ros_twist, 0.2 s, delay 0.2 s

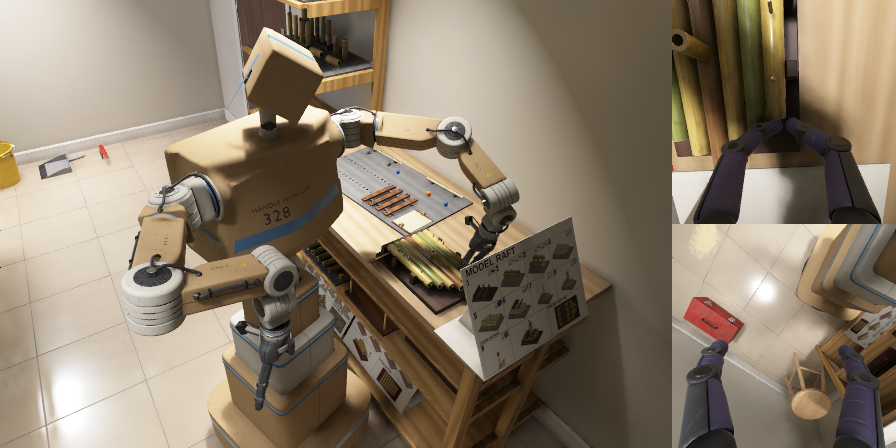R 316 -276 143, -4 -4 -100, -35 94 -3, 126, tips 0 -74 146, 0 74 147. L 415 424 68, -20 6 -98, 28 96 1, 3, tips 0 10 146, 0 -9 146. Base. Camera 814 -633 1010, -54 59 -60, 74 68 1

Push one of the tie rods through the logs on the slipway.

right_twist: {linear: {x: 0.000, y: 0.000, z: 0.000}, angular: {x: 0.00, y: 0.00, z: 0.00}}
right_gripper: {position: 0.126}
right_thumb: {thumb_x: 0.000, thumb_y: 0.000, thumb_z: 0.000}
right_index: {index_x: 0.000, index_y: 0.000, index_z: 0.000}
left_twist: {linear: {x: -0.005, y: 0.001, z: -0.004}, angular: {x: 0.00, y: 0.00, z: 0.00}}
left_gripper: {position: 0.002}
left_thumb: {thumb_x: 0.000, thumb_y: 0.000, thumb_z: 0.000}
left_index: {index_x: 0.000, index_y: 0.000, index_z: 0.000}
cmd_vel: {linear: {x: 0.000, y: 0.000}, angular: {z: 0.00}}
